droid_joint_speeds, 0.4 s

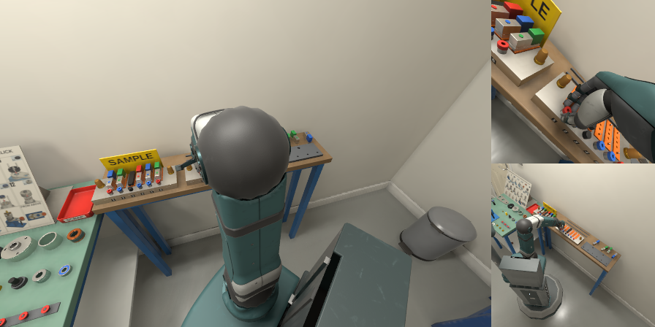R joints 30 -1 133 12 0, 445 -201 55, 0 0 -100, 87 -49 0, 11, tips 15 32 125, 24 59 126, 6 58 125. Torso joints 544. Base. Head -53 44. Camera -10 107 600, 43 -57 -69, -80 -60 0

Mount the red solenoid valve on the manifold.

[0.00, -0.09, -0.06, 0.15, 0.00, 0.73, 0.000, -0.012, 0.000, 0.000, 0.016, -0.001, 0.000, 0.018, 0.003, 0.000, 0.000, 0.000, 0.000, 0.00, 0.00]
